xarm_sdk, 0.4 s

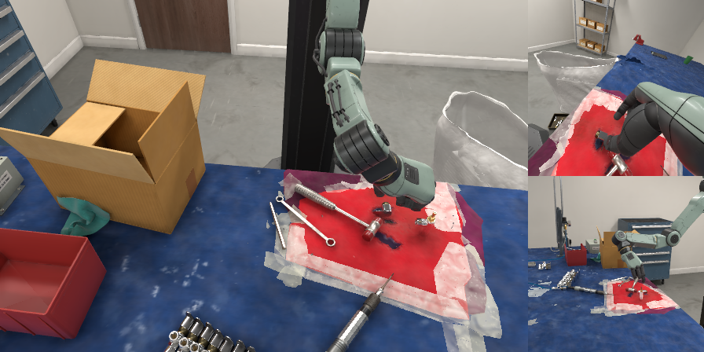R 591 161 97, -35 0 -94, 0 100 0, 23, tips 20 27 149, 20 86 150, 8 53 90, -13 48 80. Camera 1124 -67 681, -68 -8 -73, -12 99 0
arm.set_servo_cartesian([591.2, 161.2, 96.6, 180.0, -20.3, -179.9])
arm.set_gripper_position(173)
arm.move_thumb(19.6, 26.7, 148.8)
arm.move_index(19.5, 85.7, 150.0)
arm.move_middle(7.9, 52.7, 90.0)
arm.move_ring(-13.3, 48.5, 80.1)

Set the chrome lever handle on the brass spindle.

arm.set_servo_cartesian([577.5, 164.4, 65.0, 180.0, -20.3, -179.9])
arm.set_gripper_position(175)
arm.move_thumb(19.3, 26.4, 148.9)
arm.move_index(19.1, 86.1, 150.0)
arm.move_middle(7.8, 52.3, 89.9)
arm.move_ring(-13.7, 48.5, 80.1)
